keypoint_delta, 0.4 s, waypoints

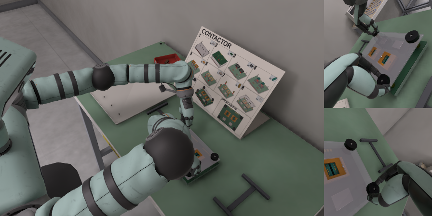R 88 730 440, 0 100 1, 84 1 -55, 11, tips 11 23 104, 13 56 105, 5 38 53. L 90 729 644, 0 100 -1, -31 1 95, 12, tips 16 -22 104, 12 -55 105, 5 -37 53. Base. Camera 1647, 0 70 71, 100 0 0

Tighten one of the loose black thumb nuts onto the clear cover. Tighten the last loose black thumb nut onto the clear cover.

R500499500510501495490501505t509517495i502486496m500500499 L500500501504500488496500510t492486496i503517494m500500500 B500500500
